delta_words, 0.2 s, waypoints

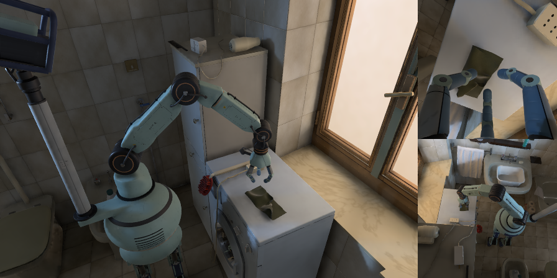R 175 839 902, 0 100 0, 91 0 42, 44, tips 0 -30 147, 26 15 146, -26 15 147. Camera 940, -4 56 83, 100 6 0

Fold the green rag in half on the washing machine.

R left 2 down 10 near 4 ccw 9 close 1t500500500i500500500m500500499
